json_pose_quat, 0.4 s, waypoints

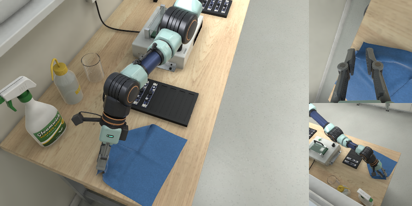R 601 -450 53, 50 -35 -79, -86 -7 -51, 20. Base. Camera 875 -313 703, -59 4 -81, 9 100 -1
{"arm": {"position": [0.601, -0.450, 0.053], "rotation": [0.060, -0.660, 0.678, -0.318], "gripper": 0.020}, "base": [0.000, 0.000, 0.000]}

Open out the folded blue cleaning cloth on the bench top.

{"arm": {"position": [0.601, -0.453, 0.053], "rotation": [0.023, -0.748, 0.575, -0.331], "gripper": 0.021}}
